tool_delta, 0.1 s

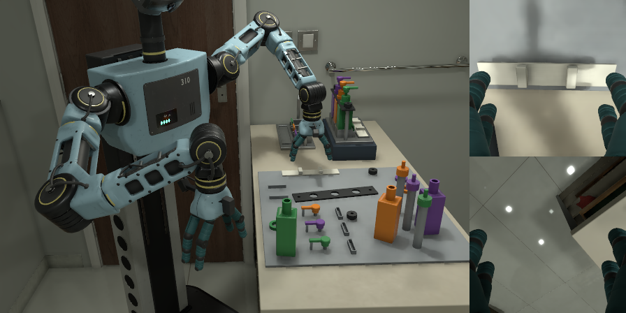R -63 533 718, 0 100 0, 65 0 76, 112, tips 19 -66 131, 19 66 131, -19 66 131, -19 -66 131. L 235 637 1347, 0 100 0, -100 0 0, 110, tips 18 64 132, 19 -63 132, -19 -63 132, -19 63 132. Base. Camera 720, -2 43 90, 100 4 0

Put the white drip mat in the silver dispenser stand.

R500500500 L500500500500500500501t500502499i500497499m500497499r500503499 B500500500
